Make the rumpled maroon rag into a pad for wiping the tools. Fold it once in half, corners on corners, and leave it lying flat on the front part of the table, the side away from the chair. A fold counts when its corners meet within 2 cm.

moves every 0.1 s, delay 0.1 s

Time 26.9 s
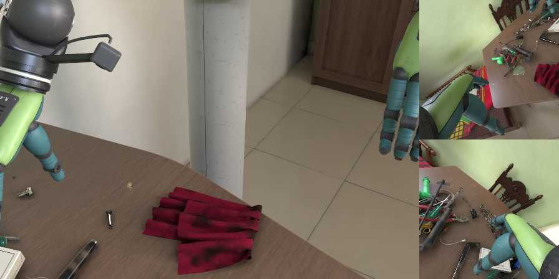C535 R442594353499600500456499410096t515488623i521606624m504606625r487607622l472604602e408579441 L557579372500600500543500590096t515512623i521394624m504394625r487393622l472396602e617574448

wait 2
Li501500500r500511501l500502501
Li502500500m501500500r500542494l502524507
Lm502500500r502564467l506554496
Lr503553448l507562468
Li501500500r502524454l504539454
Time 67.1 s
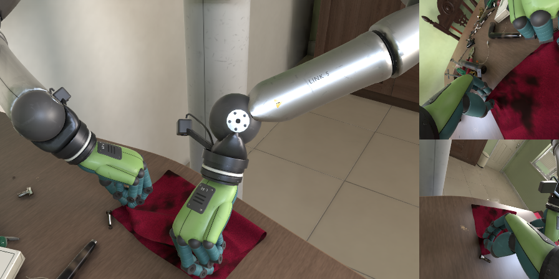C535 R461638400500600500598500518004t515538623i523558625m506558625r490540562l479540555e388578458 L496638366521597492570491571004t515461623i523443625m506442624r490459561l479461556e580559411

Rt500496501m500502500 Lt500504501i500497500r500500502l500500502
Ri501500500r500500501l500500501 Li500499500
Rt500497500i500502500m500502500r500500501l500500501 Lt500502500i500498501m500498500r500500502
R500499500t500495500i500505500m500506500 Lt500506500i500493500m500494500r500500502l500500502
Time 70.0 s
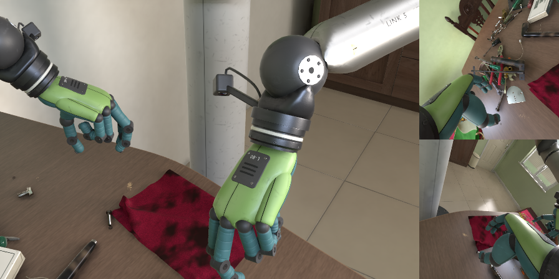C535 R452614406507600498600494502050t515515624i524579625m507580625r490540566l479539560e373566470 L511608345521597492570491571060t515490625i524416625m507416626r490460566l479461560e589541408

R506516499498518493500t501505500i500497500m500498500r500500499l500500499
R506517498497518493500t500501500i500498500m500498500r500501500l501500500
R505517498497517493500t500504500i500497500m500497500
R505517498497517493500t500499500i500499500m500499500r500500501
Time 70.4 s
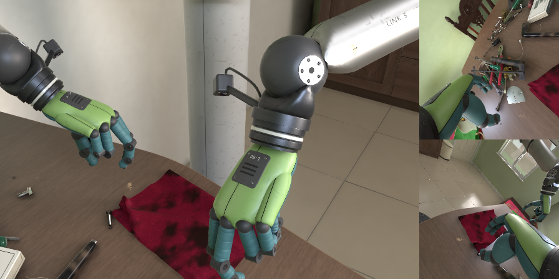C535 R455621405516598491596483476042t515519624i524576625m507576625r490540566l479539559e372569479 L511608345521597492570491571060t515490625i524416625m507416626r490460566l479461560e589541408

R506516498498517493500
R506516498498518493500i500501500
R506517497497518493500i500501500
R506516497497517493500
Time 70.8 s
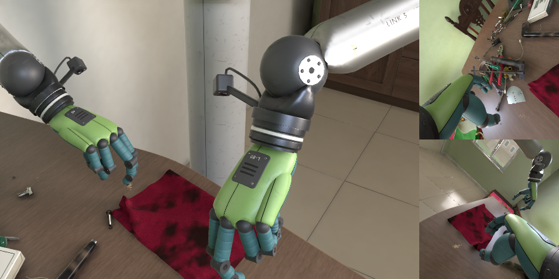C535 R457628404523596483584472453042t515518624i524575625m507575625r490540567l479539560e373573486 L511608345521597492570491571060t515490625i524416625m507416626r490460566l479461560e589541408

R505516497498517494500
R504515497498514495500
R504512497498510496500
R503509497499506498500
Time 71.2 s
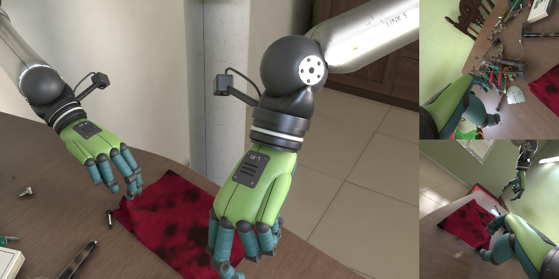C535 R460635402527593475568463437042t515518624i524575625m507575625r490540567l479539560e378581493 L511608345521597492570491571060t515490625i524416625m507416626r490460566l479461560e589541408

R502506498
R501504499
hold
hold
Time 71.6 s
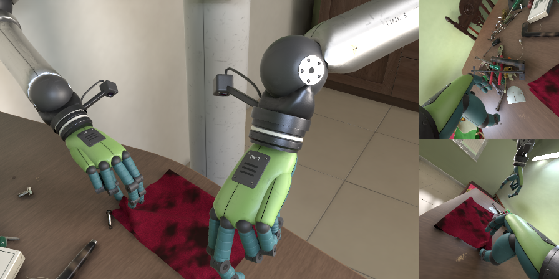C535 R460637401527593474566462435042t515518624i524575625m507575625r490540567l479539560e380583494 L511608345521597492570491571060t515490625i524416625m507416626r490460566l479461560e589541408

hold
R504501497
R507502494
R508501492
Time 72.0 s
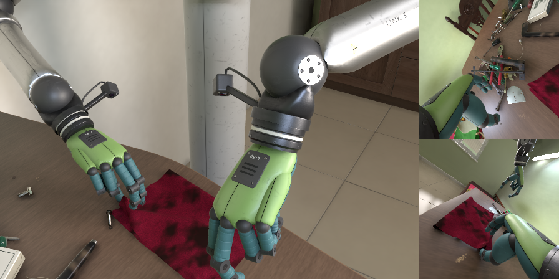C535 R462637400527593474566462435042t515518624i524575625m507575625r490540567l479539560e381585493 L511608345521597492570491571060t515490625i524416625m507416626r490460566l479461560e589541408

R507500493
R503500493
R499500493
R496499493
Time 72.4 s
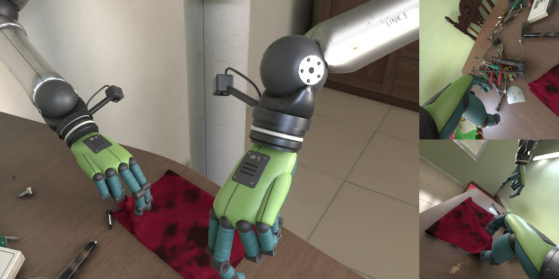C535 R463637397527593474566462435042t515518624i524575625m507575625r490540567l479539560e383586490 L511608345521597492570491571060t515490625i524416625m507416626r490460566l479461560e589541408

R494499494
R493498495
R494498497
R494499501
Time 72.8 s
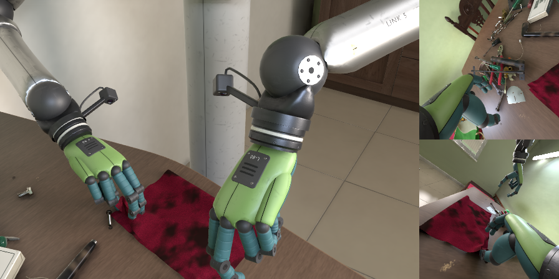C535 R461637395527593474566462435042t515518624i524575625m507575625r490540567l479539560e381584488 L511608345521597492570491571060t515490625i524416625m507416626r490460566l479461560e589541408

R492500504
R491499508
R491497510
R490489511
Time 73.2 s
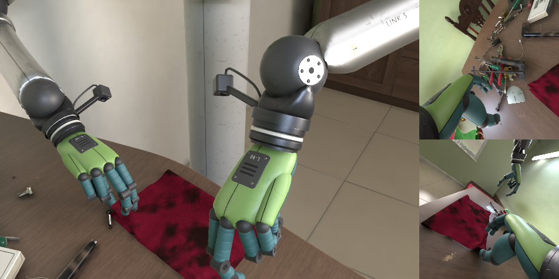C535 R457636398527593474566463435042t515518624i524575625m507575625r490540567l479539560e378581490 L511608345521597492570491571060t515490625i524416625m507416626r490460566l479461560e589541408

R492480510
R493473510
R494469509
R495467508
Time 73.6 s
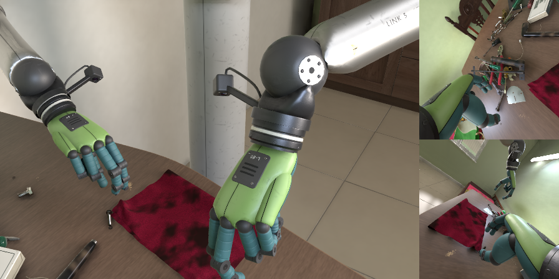C535 R454625402527593473566462435042t515518624i524575625m507575625r490540567l479539560e373574494 L511608345521597492570491571060t515490625i524416625m507416626r490460566l479461560e589541408

R496470507
R497476506
R498484504
R497492502
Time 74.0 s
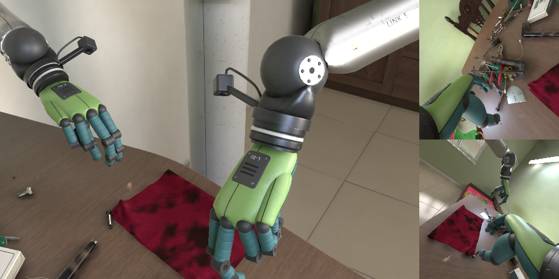C535 R453615404527593474566462435042t515518624i524575625m507575625r490540567l479539560e369569496 L511608344521597492570491571060t515490625i524416625m507416626r490460566l479461560e589541408

hold
hold
hold
L498499501
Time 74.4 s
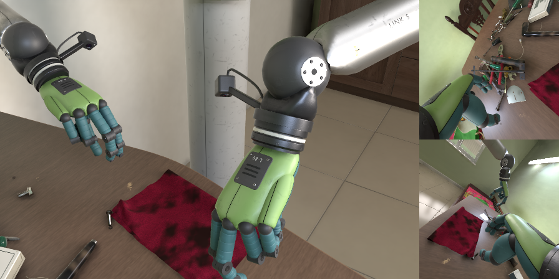C535 R454614404527593474566462435042t515518624i524575625m507575625r490540567l479539560e369569496 L511608344521597492570491571060t515490625i524416625m507416626r490460566l479461560e589541408

hold
hold
hold
hold
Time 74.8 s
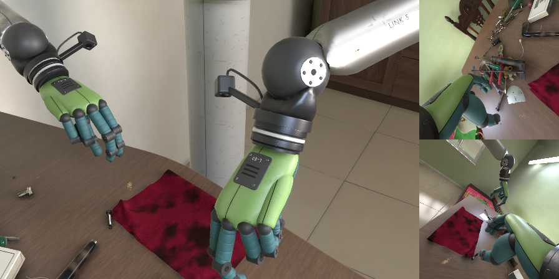C535 R454614404527593474565462435042t515518624i524575625m507575625r490540567l479539560e369569496 L511608344521597492570491571060t515490625i524416625m507416626r490460566l479461560e589541408

done
